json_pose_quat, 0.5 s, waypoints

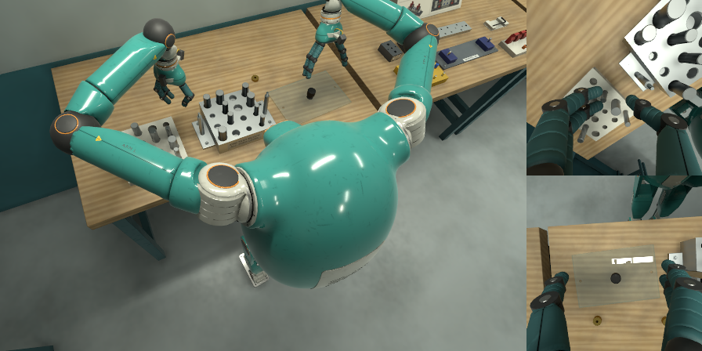R 371 -273 1047, -34 1 -94, 2 100 0, 126, tips 0 -75 146, 12 74 147, -12 74 147. L 438 224 1023, 0 0 -100, -72 -70 0, 32, tips 0 25 145, 12 -24 146, -12 -23 146. Base. Camera -211 302 1771, 37 -26 -89, -43 -90 8
{"right": {"position": [0.371, -0.273, 1.047], "rotation": [0.175, -0.008, -0.985, -0.003], "gripper": 0.126, "thumb": [0.000, -0.075, 0.146], "index": [0.012, 0.074, 0.147], "middle": [-0.012, 0.074, 0.147]}, "left": {"position": [0.438, 0.224, 1.023], "rotation": [0.000, 0.921, -0.388, 0.002], "gripper": 0.032, "thumb": [0.000, 0.025, 0.145], "index": [0.012, -0.024, 0.146], "middle": [-0.012, -0.023, 0.146]}, "base": [0.000, 0.000, 0.000]}

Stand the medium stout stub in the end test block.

{"right": {"rotation": [0.169, -0.008, -0.986, -0.001]}, "left": {"position": [0.420, 0.317, 0.996], "rotation": [-0.001, 0.924, -0.381, 0.001], "gripper": 0.031}}
